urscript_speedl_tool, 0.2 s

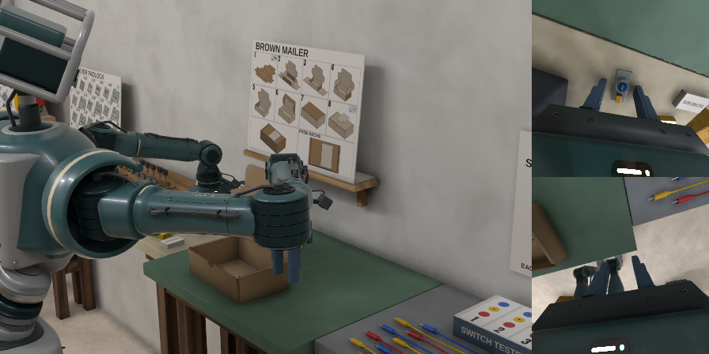R 24 627 1383, 0 100 0, 58 0 -82, 40. L -166 754 1969, 0 100 0, -73 0 -68, 48. Base. Camera 768, -1 30 95, 100 2 0

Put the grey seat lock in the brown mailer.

speedl(in_tool([0.000, 0.000, 0.000, 0.00, 0.00, 0.00]), a=5) # right
rq_move(163) # right
speedl(in_tool([0.000, 0.000, 0.000, 0.00, 0.00, 0.00]), a=5) # left
rq_move(144) # left
set_base([0.000, 0.000, 0.00])
